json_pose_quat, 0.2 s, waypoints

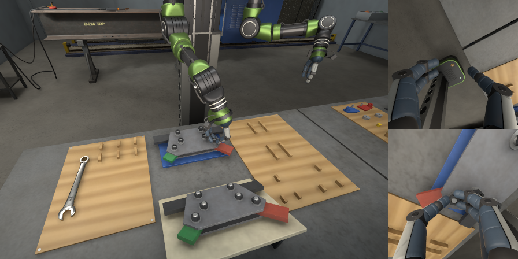R 565 -139 53, -5 -3 -100, -80 -60 5, 8, tips 0 -14 144, 12 9 145, -12 12 145. L 349 453 163, -1 0 -100, 83 -56 0, 55, tips 0 37 146, 12 -35 146, -12 -36 146. Base. Camera 1048 -388 537, -73 25 -63, 29 96 4
{"right": {"position": [0.565, -0.139, 0.053], "rotation": [0.023, 0.895, -0.445, -0.015], "gripper": 0.008, "thumb": [0.000, -0.014, 0.144], "index": [0.012, 0.009, 0.145], "middle": [-0.012, 0.012, 0.145]}, "left": {"position": [0.349, 0.453, 0.163], "rotation": [0.001, -0.885, -0.466, 0.004], "gripper": 0.055, "thumb": [0.000, 0.037, 0.146], "index": [0.012, -0.035, 0.146], "middle": [-0.012, -0.036, 0.146]}, "base": [0.000, 0.000, 0.000]}

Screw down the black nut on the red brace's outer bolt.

{"right": {"position": [0.565, -0.139, 0.054], "rotation": [0.014, 0.847, -0.531, -0.009], "gripper": 0.000, "thumb": [0.000, 0.004, 0.136], "index": [0.012, 0.001, 0.141], "middle": [-0.012, -0.001, 0.140]}, "left": {"position": [0.349, 0.452, 0.164], "rotation": [0.001, -0.885, -0.466, 0.003]}}
